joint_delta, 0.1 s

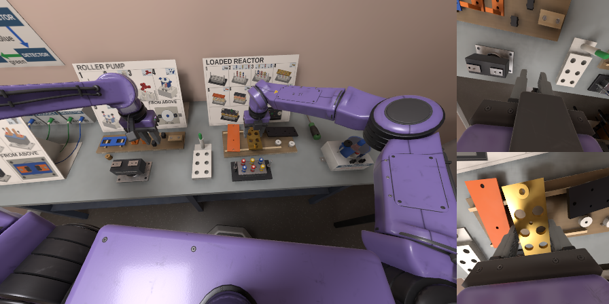R joints 103 17 62 78 84 83 21, 558 -65 71, 0 0 -100, 17 -99 0, 58. L joints 159 55 17 121 -42 -80 69, 425 308 161, 0 0 -100, 15 -99 0, 25. Torso joints 780. Base. Head 5 59. Camera 119 6 620, 52 5 -85, 9 -100 0

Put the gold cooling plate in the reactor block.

R551516514535510545598494 B500500500
